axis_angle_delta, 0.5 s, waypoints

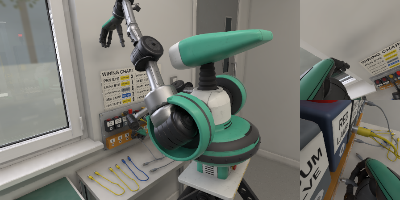R 569 -181 83, 44 2 -90, -24 -96 -14, 1, tips 17 36 106, 18 58 107, 6 45 62, -11 43 56, -22 42 51. L 513 -19 691, 3 0 -100, -100 0 -3, 96, tips 15 12 123, 21 -106 124, 4 -106 125, -13 -107 122, -28 -104 102. Base. Camera -227 648 666, 60 -75 -27, -79 -61 -5

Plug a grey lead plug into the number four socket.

right position: 0.9 -0.2 0.1; rotation: 0.40 -0.80 0.45 0.1; gripper: 0.0; thumb: 0.4 2.1 -1.3; index: 0.5 -2.0 -1.3; middle: 0.0 0.0 0.0; ring: 0.0 0.0 0.0; little: 0.1 0.0 0.1
left position: 0.2 0.0 -0.1; rotation: 0.17 0.98 0.04 0.1
base: 0.0 0.0 0.0
